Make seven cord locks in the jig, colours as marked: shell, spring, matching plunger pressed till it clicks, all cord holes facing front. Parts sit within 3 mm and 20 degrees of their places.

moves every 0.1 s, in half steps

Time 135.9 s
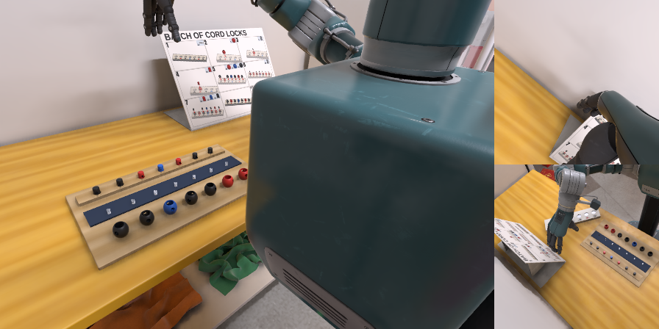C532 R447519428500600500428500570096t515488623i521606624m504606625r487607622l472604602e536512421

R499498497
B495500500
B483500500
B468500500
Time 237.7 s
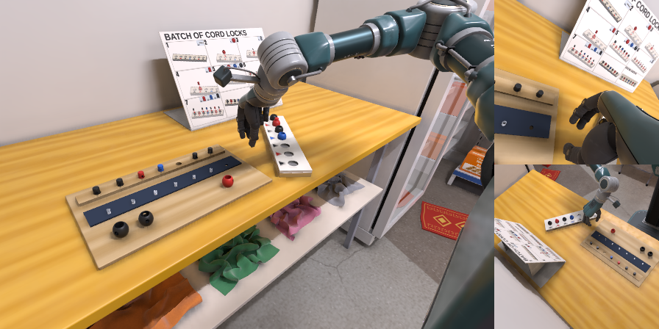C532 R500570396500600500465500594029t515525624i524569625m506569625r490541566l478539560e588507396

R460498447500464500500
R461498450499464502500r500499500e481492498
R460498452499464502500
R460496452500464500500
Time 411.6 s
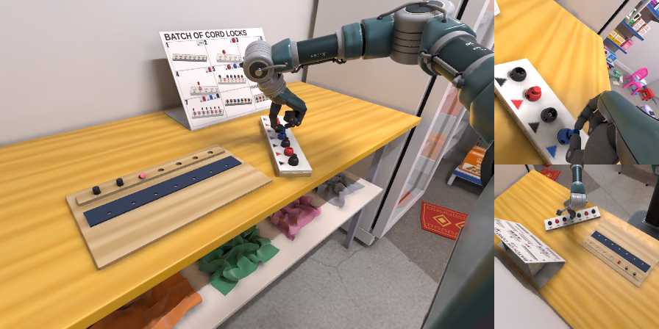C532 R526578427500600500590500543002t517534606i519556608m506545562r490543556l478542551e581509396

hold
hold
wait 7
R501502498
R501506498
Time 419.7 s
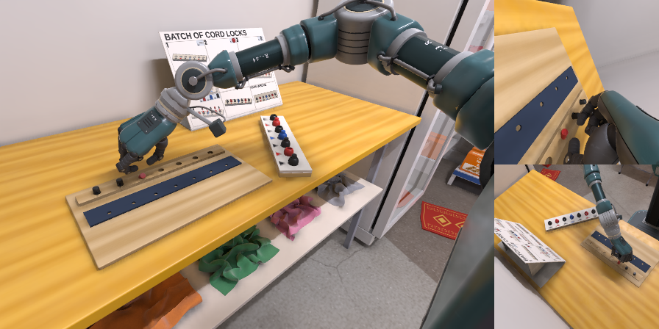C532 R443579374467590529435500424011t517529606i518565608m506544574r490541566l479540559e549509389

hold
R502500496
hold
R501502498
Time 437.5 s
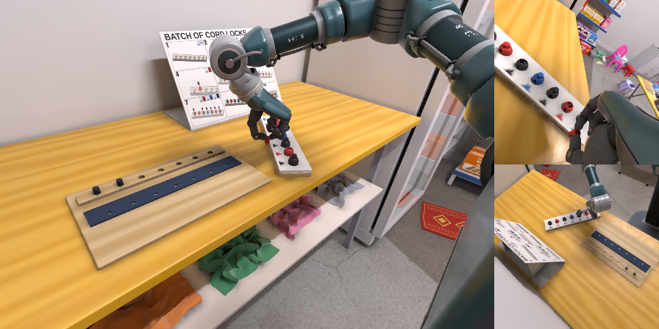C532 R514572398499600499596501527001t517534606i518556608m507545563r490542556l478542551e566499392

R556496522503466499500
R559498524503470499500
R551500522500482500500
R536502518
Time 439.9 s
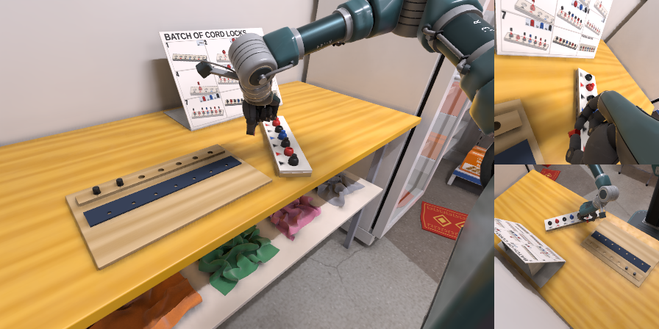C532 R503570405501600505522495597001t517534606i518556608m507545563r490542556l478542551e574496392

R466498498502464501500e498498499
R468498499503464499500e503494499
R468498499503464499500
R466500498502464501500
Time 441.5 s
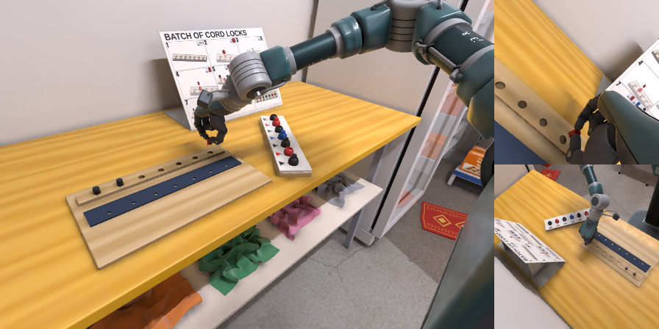C532 R476579406497600509425492566001t517534606i518556608m507545563r490542556l478542551e573503394

R498518495500498500500
hold
hold
R504506500
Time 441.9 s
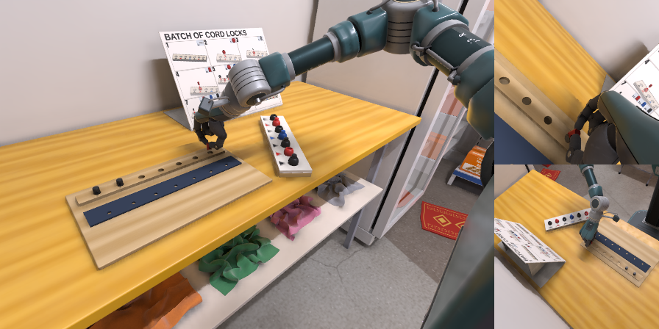C532 R475582406497600509424492565001t517534606i518556608m507545563r490542556l478542551e573504395

R506514501e510522507
R504512500
hold
Rt501504498i501494496r500501500
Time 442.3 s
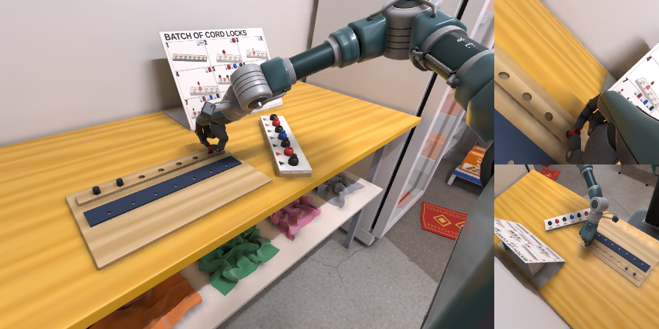C532 R476584407497600509424492565001t517534606i518556608m507545563r490542556l478542551e574507395

hold
hold
hold
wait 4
R499500497
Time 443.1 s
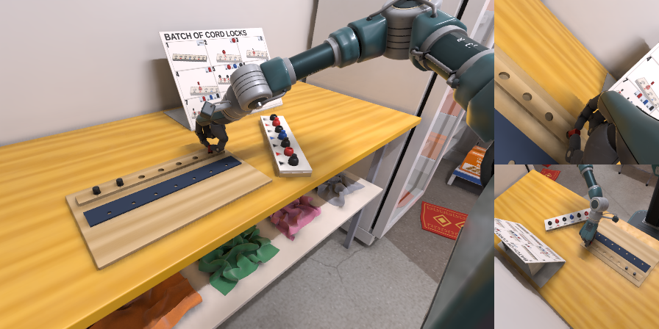C532 R476584406497600509425492565002t518534606i519556608m507545563r490543556l478542551e574507395

hold
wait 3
R500502496
R500506496
R501510498
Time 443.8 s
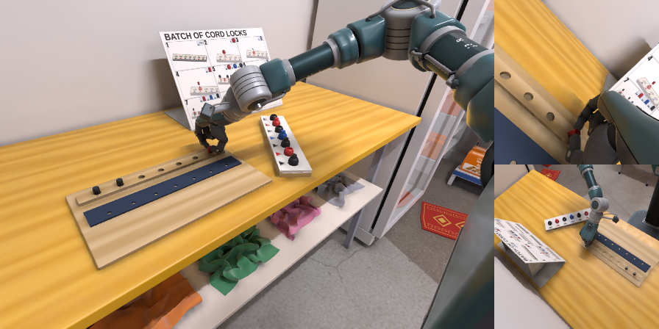C532 R476585406497600509425492565002t518534606i519556608m507545563r490543556l478542551e573507395

R501510498
R501508498
R501498498
hold
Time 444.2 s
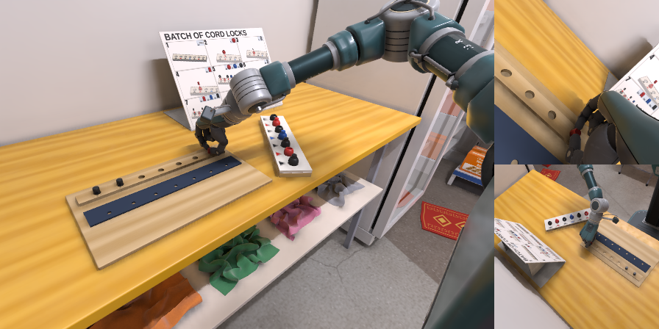C532 R476586406497600509425492565002t518534606i519556607m507545563r490543556l478542551e573508396

hold
hold
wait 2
Rt500503499i501496498
Rt500501500i500499500
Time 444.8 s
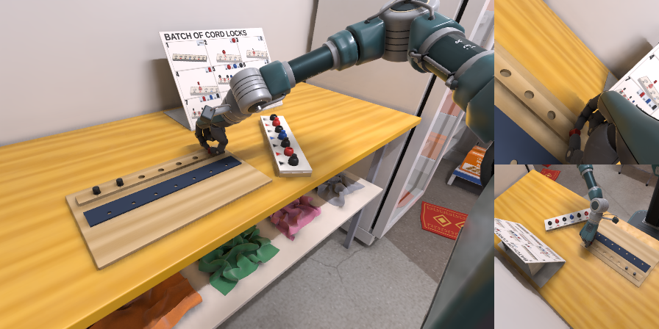C532 R476586406497600509425492565002t518534606i519556607m507545563r490543556l478542551e573508396

Rt500499500i500501500
Rt500498500i500501500
Rt500497500i500502499
Rt500497500i500502499
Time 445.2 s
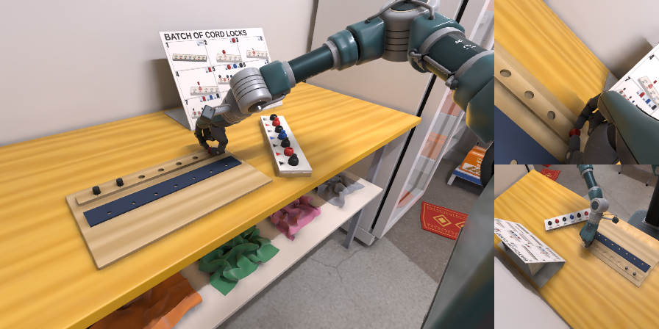C532 R476586406497600509425492565004t518532606i519558607m507545563r490543556l478542551e573508396

Rt500496500i499504500
Rt500498500i499505501m500499504r500498503l501498502
Rm500498507r500497504l500499503
Rt500501500m500499509r500498507l501498506
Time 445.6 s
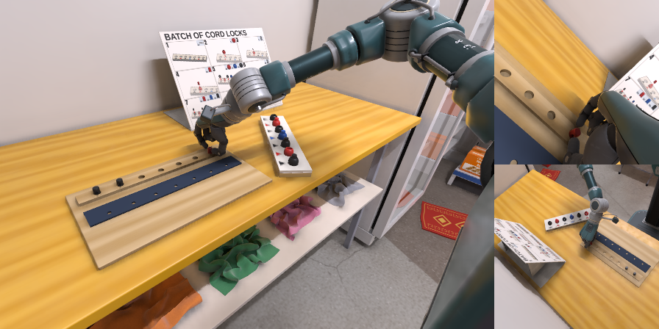C532 R476586406497600509425492565010t518529606i518563608m507543566r490541558l478541553e573508396

Rl500499503
Rm499501505r500500504l501498503
Rr500500502l501499503
Rr500500502
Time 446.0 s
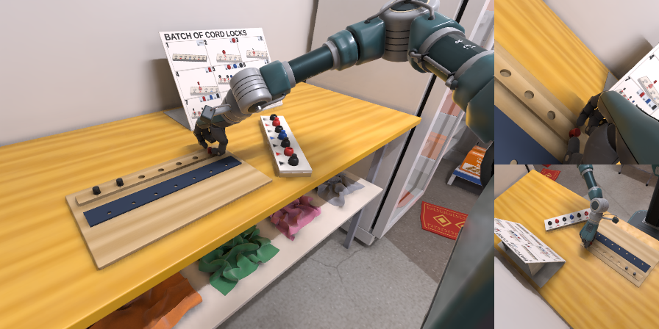C532 R476586406497600509425492565009t518530606i518564608m506543573r490540564l479539557e573508396

Rm500500501r500500502l500500502
R499496497t499497500i499503500l500500501
R499482497t499492501i499507500
R503466497
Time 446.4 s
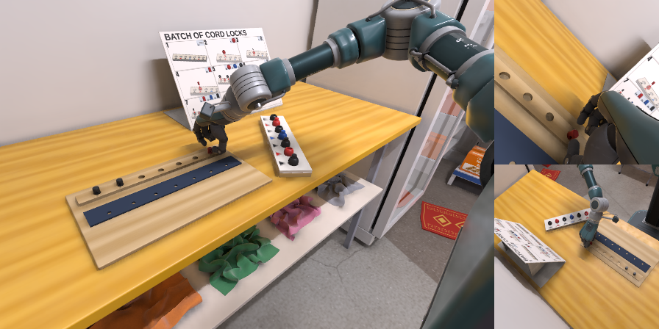C532 R476583406497600509424492565016t517525607i517569608m506543574r490540566l479539559e573507395

R523450497498496499500t499496500
R547442497498492499500
R575454498496490498500t500500499
R596474496495488498500e610520498
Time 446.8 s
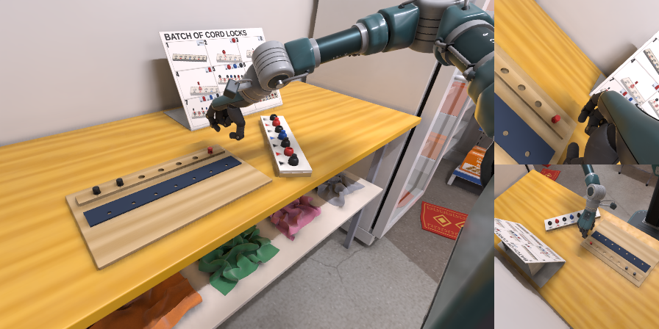C532 R488573406497600507421493561020t517523606i517571608m506543574r490540566l479539559e587503395

R604488497495486498500e617536492
R604498497495486496500
R599502498495486496500
R595506498495488496500
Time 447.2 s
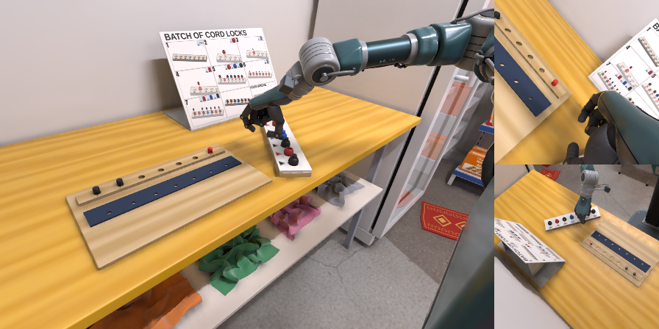C532 R511573406498600503415497552020t517522606i517571608m506543574r490540566l479539559e612511391

R594510495495488498500
R586516494495490498500
R556522496
R525522498499498497500
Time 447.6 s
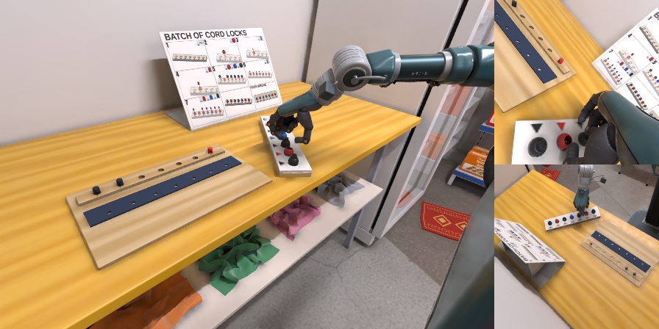C532 R526577406499600500412499548020t517522606i517571608m506543574r490540566l479539559e630520384

R506514496
hold
hold
R501500498
R503510497
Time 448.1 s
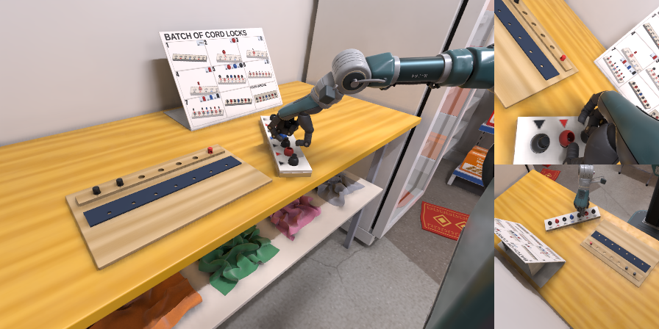C532 R527578405500600500412500547020t517522606i517571608m506543574r490540566l479539559e630521384

R506520496
R505526498
R503528499
R501522498
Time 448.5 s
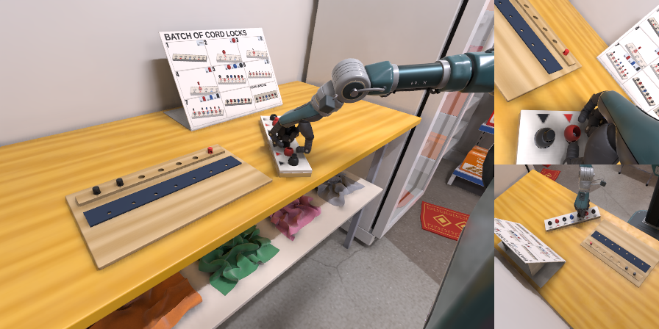C532 R528583406500600500412500547020t517522606i517571608m506543574r490540566l479539559e630522384

R499514497
hold
hold
hold
R502506496
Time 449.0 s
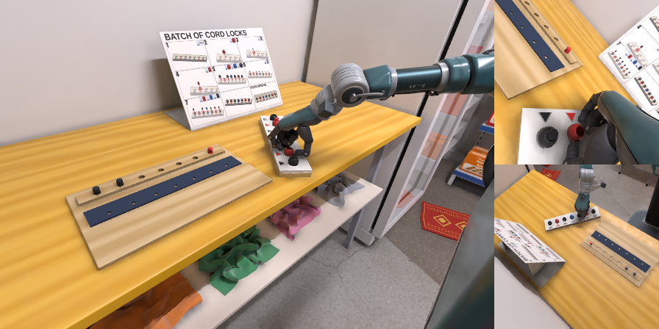C532 R527585406500600501412499547020t517522606i517571608m506543574r490540566l479539559e630522384

R500508496
hold
Rr500500501
hold
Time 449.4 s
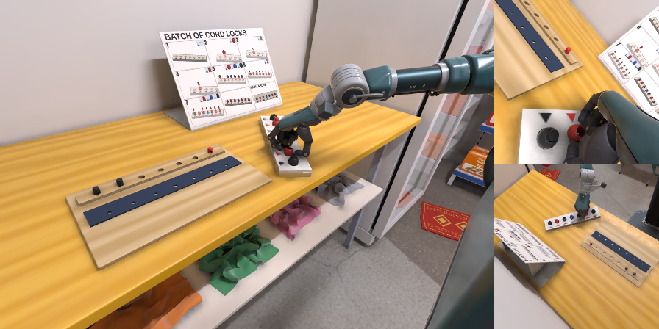C532 R527585405499600501412499547020t517522606i517571608m506543574r490540566l479539559e630522384

hold
R502508496
R502510496
hold
hold
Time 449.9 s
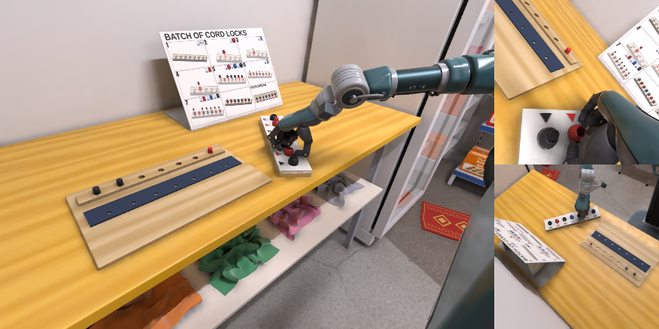C532 R527585405499600502412498547020t517522606i517571608m506543574r490540566l479539559e630522384

hold
Rt501505500i501495500
hold
Ri501495500
Rt500502500i500495500
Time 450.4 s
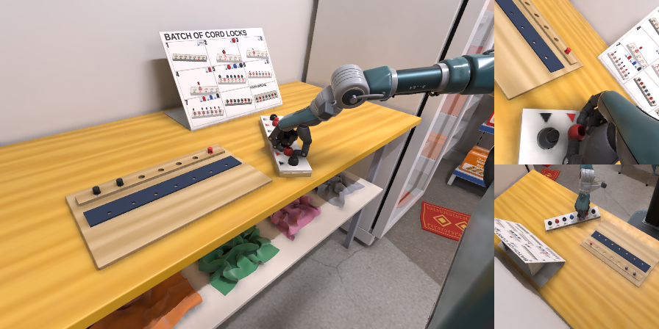C532 R527585405499600502412498547013t518527606i518566608m506543574r490540566l479539559e630523384

Ri500495500
Rt499498500i500499499
Rt500500499i501498498m500500499r500500499
Rt500502499i500498498m500500497r500500497l500500497
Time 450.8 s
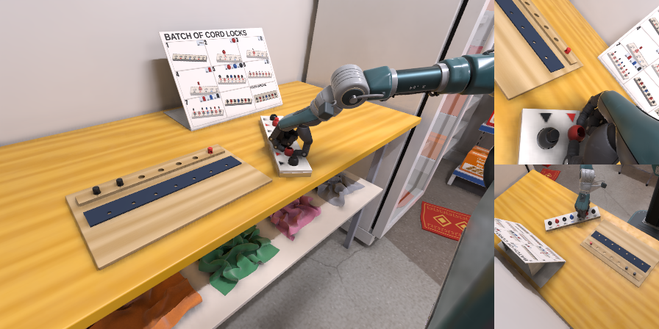C532 R527585405499600502412498547013t517526606i518564607m506543574r490540566l479539559e630523384

Ri500497499l501500497
Rt500503499i500496499m500500497r500500497
Rt500503499m500500497r500500497l501501497
Rm500500497
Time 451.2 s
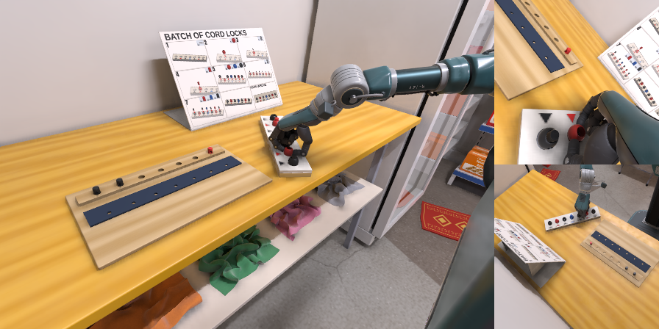C532 R527585406499600502412498547011t517527607i518563607m506544570r490540562l479539555e630522384

Rm500500497r500500497
Ri501496499m500500497r500500497l500501498
hold
Rm500501497r500501498
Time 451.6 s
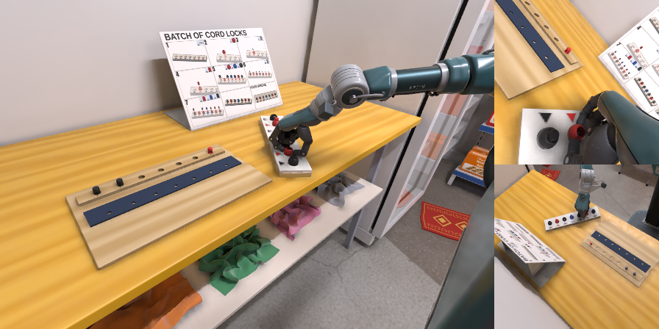C532 R527585405499600501412499547011t517528607i518564607m506544566r491540559l479540553e630522384

hold
hold
Re504514500
Rr499501499l500501499
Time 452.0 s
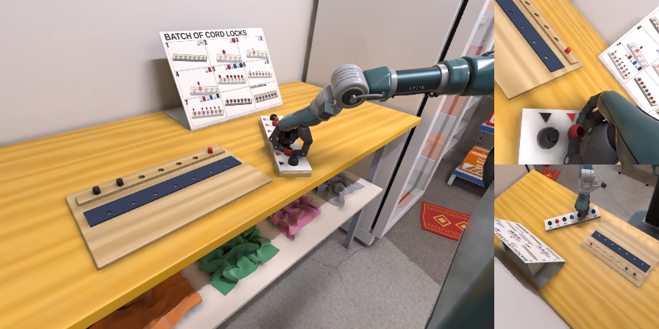C532 R527585405499600501412499547011t517528607i518564608m506545564r491541558l479541553e630523384

hold
hold
hold
hold
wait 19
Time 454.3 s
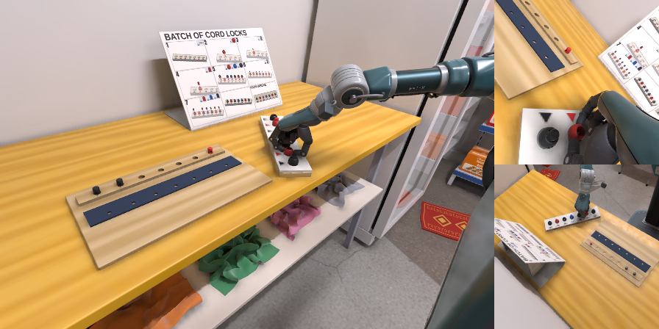C532 R527585405499600501412499547011t517528607i518564608m506545564r490541557l479542552e630524384

Re508574492
R502504496e508578491
R505490498e506628481
R506478501493502501500e490690467
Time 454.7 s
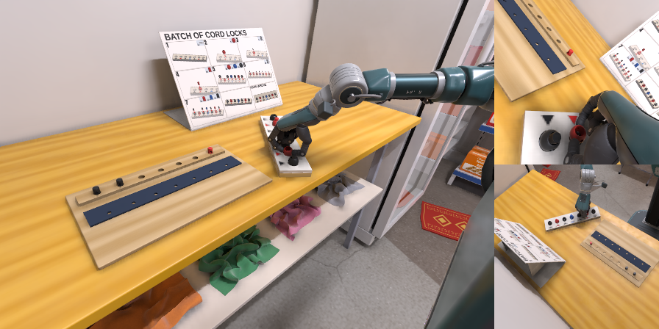C532 R525584404500600501411499545011t517528607i518563608m506545564r490541557l479542552e630530384

R512476503487508514500e510678456
R532482512478516525500e537662440
R551482522469522537500
R561484529463526545500
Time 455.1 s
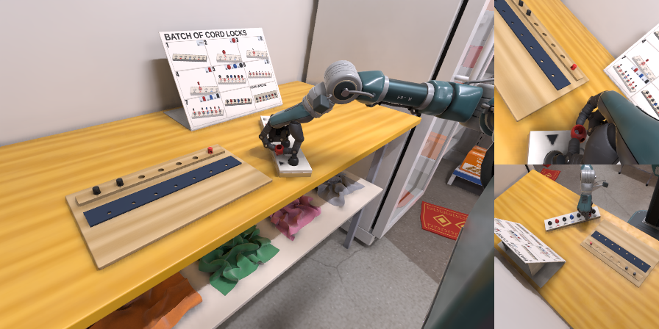C532 R520582401493600495409495542011t517528606i518563608m506545564r490541557l479542552e627542384

R563484532459528548500
R558484532459526550500
R553484530460524550500
R542486525464522548500
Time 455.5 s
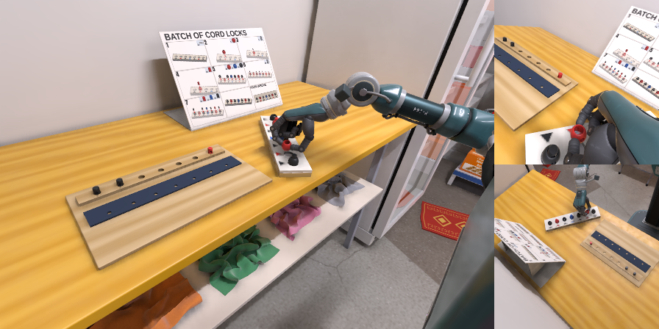C532 R525579404465590475418483554011t517528606i518563608m506545564r490541557l479542552e635555374

R529492515469516541500
R507496503477508532500e495576452
R498496499479506528500e485570461
R500496500479506528500
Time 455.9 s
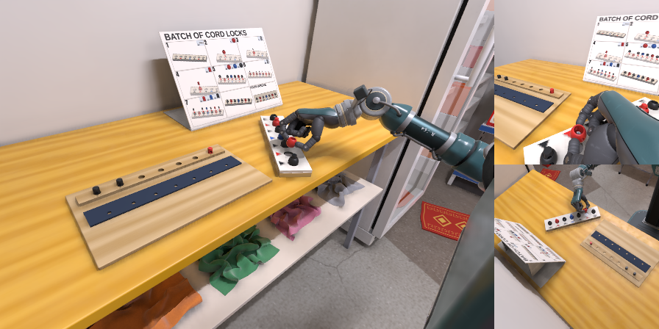C532 R527578405442573463428475564011t517528606i518563608m506545564r490541557l479542552e637571362

R501494498479506528500e481560459
R501494498479506528500e454584450
R501496498479506528500e423606440
R499498497481506529500e405604439
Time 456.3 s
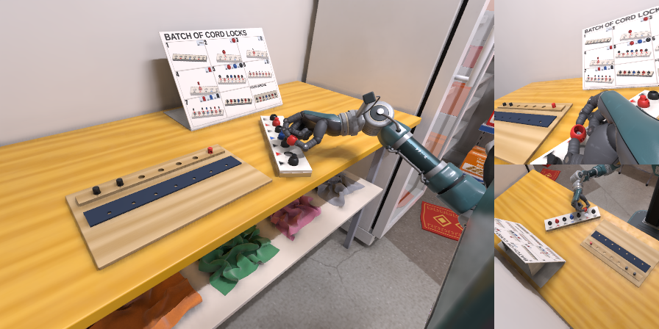C532 R527576405426552457437471572011t517528606i518563608m506545564r490541557l479542552e627589351

R500498496482506527500e407584442
R500496496481506524500e428556455
R502494496485504520500
R503494499489502515500
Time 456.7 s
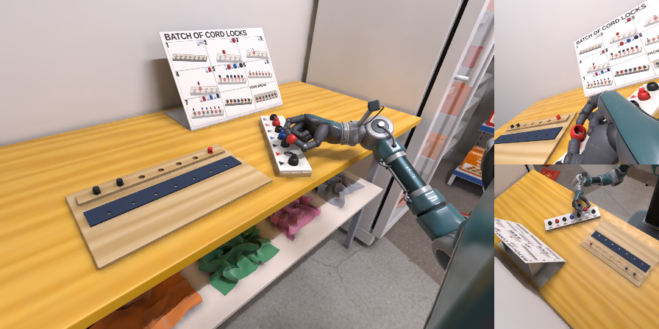C532 R526574404417533454445470578011t517528606i518563608m506545564r490541557l479542552e612602341

hold
Rt500501499i501495497r500501500
hold
hold
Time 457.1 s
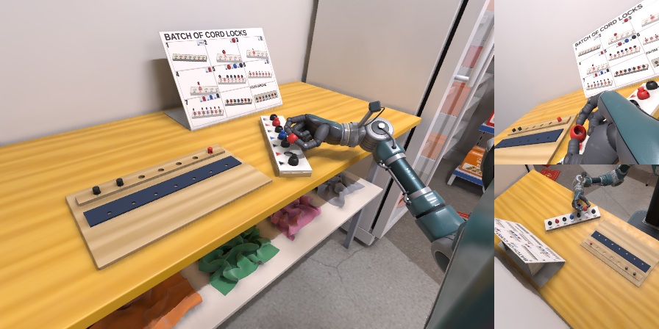C532 R527574405417531454446470579011t517528607i518563607m506545564r490542557l479542552e611603341

R499494497495502498500
R497490497488506493500
R500492496480508487500
R500498496473510486500
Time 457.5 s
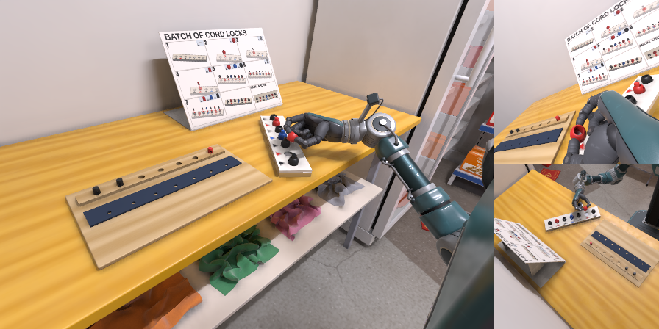C532 R526573404417531454448484584011t518528607i518563607m506545564r490542557l479542552e614601342

R500500496471510485500
R499500497472510484500
R501500498472510484500
R501500498472510484500e516486514
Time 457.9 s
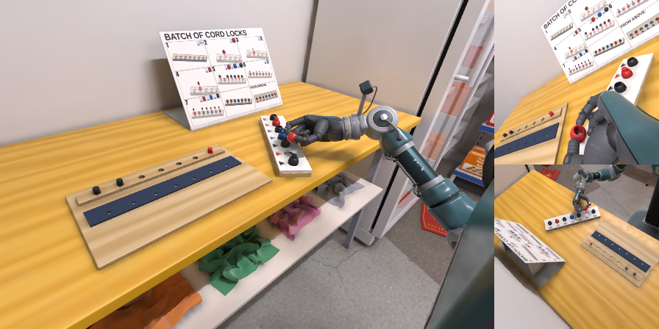C532 R526573404417531454454508588011t518528607i518563607m506545564r490542557l479542552e620597345

R502500496472510484500
R500498496472512484500
R502498496471512485500
R502498496473510486500
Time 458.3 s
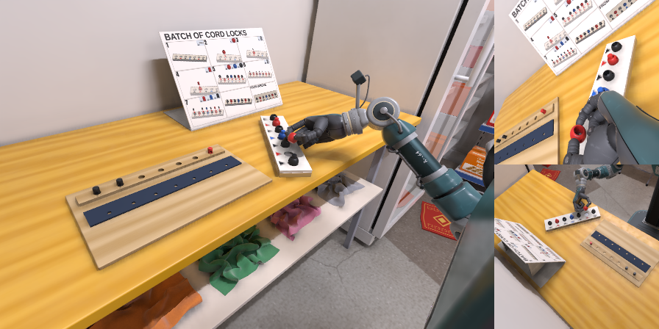C532 R527573404416530455464532588011t518528607i518563607m506545564r490542557l479542552e623594349

R501500498479508489500
R499500497484504491500
R499498497499500497500
R501498498511496505500
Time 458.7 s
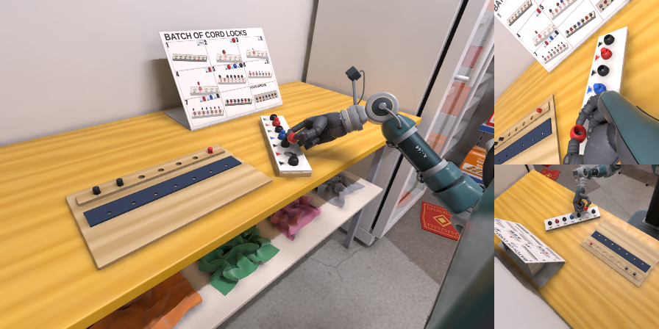C532 R527573404417531454468539586011t518528607i518563607m506545564r490542557l479542552e624591352

R501498498521492511500
R501498498527490514500
R499500497528490516500
R498500499528490516500
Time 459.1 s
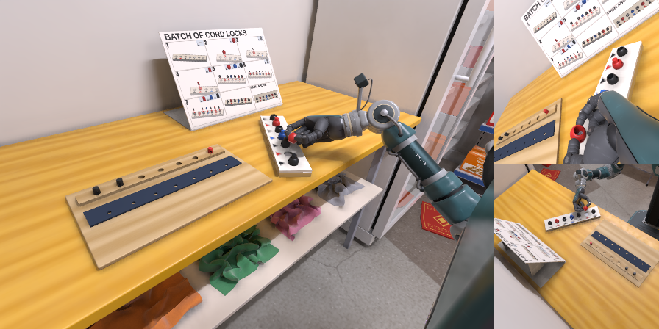C532 R527573404417531454458519589011t518528607i518563607m506545564r490542557l479542552e622595347

R498498499528490516500
R498498499529490515500
R500498500530490515500
R501498498530490517500
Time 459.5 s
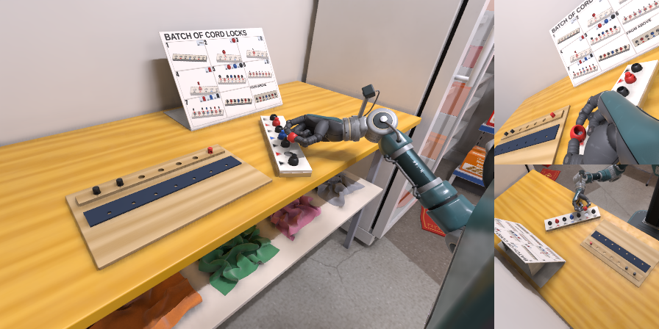C532 R526573405417531454450494587011t518528607i518563607m506545564r490542557l479542552e619598344

R499500497528490516500e469520486
R498500499526490516500
R498498499523492512500
R501498498518494510500
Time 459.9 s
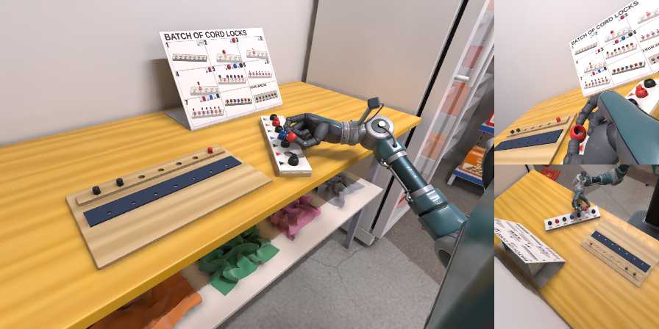C532 R526573405416531454446473580011t518528607i518563607m506545564r490542557l479542552e613602341

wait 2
R499498497
hold
R499498497503500499500
R499496497506498492500
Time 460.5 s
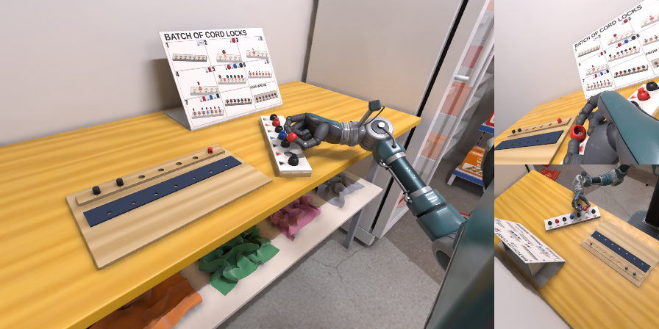C532 R526573405416531455446470579011t518528607i518563607m506545564r490542557l479542552e612602341

R500496496511496485500
R502494496516496479500
R502496496520496474500
R500496496521494472500
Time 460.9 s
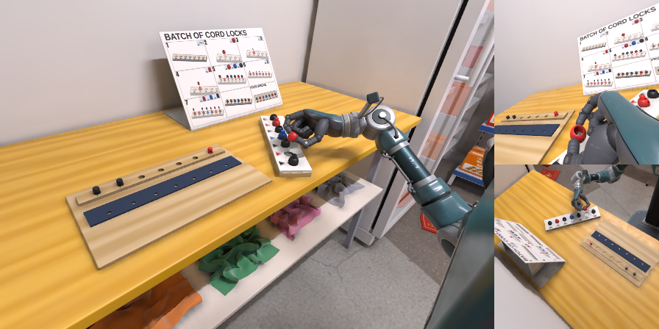C532 R527573405424548457439470574011t518528607i518563607m506545564r490542557l479542552e617598347

R499496497522494470500
R499496497522494470500
R499496497522494470500
R499494497521494472500
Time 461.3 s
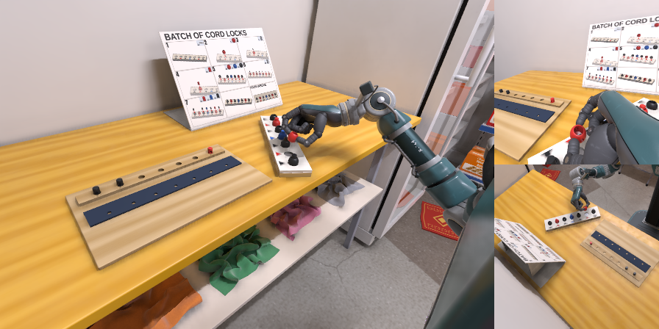C532 R527574405439570463430474566011t518528607i518563607m506545564r490542557l479542552e622590356

R497494497521494472500e512464538
R497494497522494470500
R497494497522496470500
R497496497523496473500
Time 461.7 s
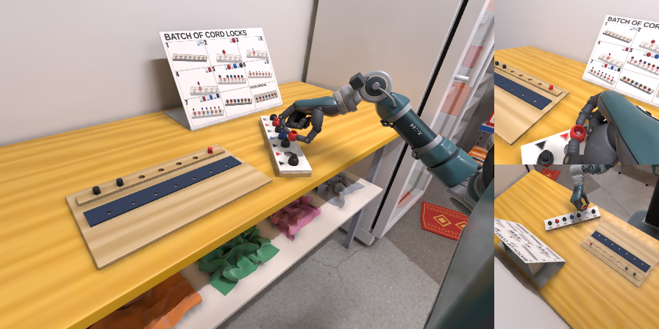C532 R527573405458587473422480559011t518528607i518563607m506545564r490542557l479542552e625580365

R497498497523494473500
R497496497522494470500
R499496497522494470500
R499496497521494472500e492460534
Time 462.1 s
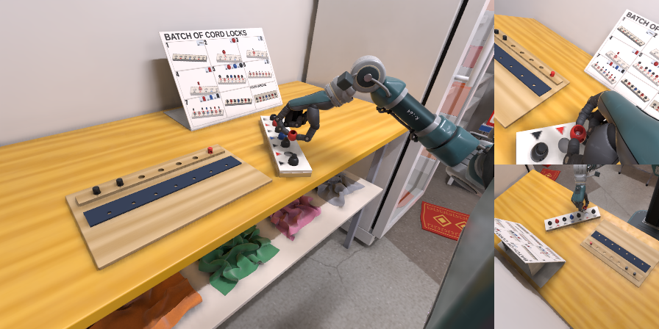C532 R528574406479597487416489553011t518528607i518563607m506545564r490542557l479542552e626570373

R497496497521494472500
R495498496521494472500
R498498495521496472500
R500496496519496478500
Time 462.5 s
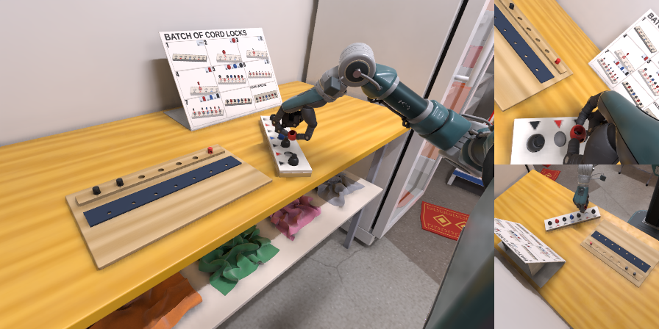C532 R528574406500600502413499549011t518528607i518563607m506545564r490542557l479542552e622562380

R499496497514496482500
hold
hold
hold
